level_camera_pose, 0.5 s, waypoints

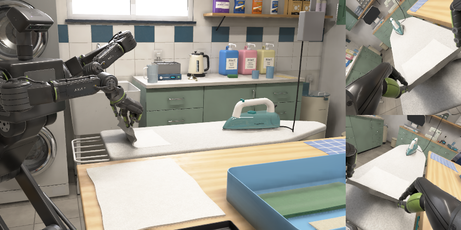R -164 364 1322, -11 96 27, 93 0 38, 0, tips 15 37 126, 17 50 125, 7 45 63, -10 43 56, -22 42 51. L -236 365 1493, -1 100 4, -93 0 -38, 0, tips 12 -39 125, 18 -50 125, 6 -45 63, -10 -43 56, -22 -42 51. Camera 462, 0 24 97, 100 -1 0
R459591581489596527593500538000t500500500i500500500m500500500r500500500l500500500 L441591623499600504407500462000t500500500i500500500m500500500r500500500l500500500

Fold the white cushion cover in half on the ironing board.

R458598580489596527593500538000t502526490i504477489m500500501r500499500 L440598623498600505407500462000t506477491i503522489r500501500l501501500
